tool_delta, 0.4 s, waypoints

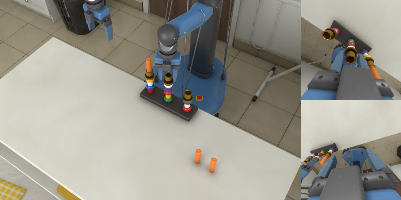R -234 891 1066, 0 100 0, -74 0 67, 94. L 30 1037 949, 1 100 1, -99 1 16, 45. Camera 1217, -3 78 62, 100 4 0

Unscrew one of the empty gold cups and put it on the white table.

R500500500 L500500500500499557500
